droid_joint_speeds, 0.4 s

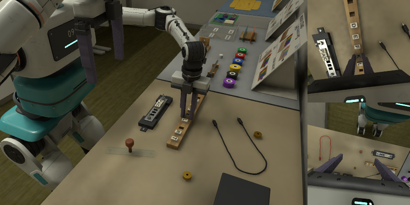R joints 115 34 -70 105 -59 115 -99, 347 -137 329, 0 0 -100, 0 100 0, 128. L joints 86 26 -91 83 87 -87 -37, 515 116 32, 0 0 -100, 100 -7 0, 24. Torso joints 258. Base. Camera 661 -628 613, -29 77 -57, 94 35 0

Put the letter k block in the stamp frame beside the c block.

[0.00, 0.00, 0.00, 0.00, 0.00, 0.00, 0.00, 0.00, 0.01, 0.00, 0.00, 0.00, 0.00, -0.01, 0.00, 0.86, 0.000, 0.000, 0.000, 0.000]
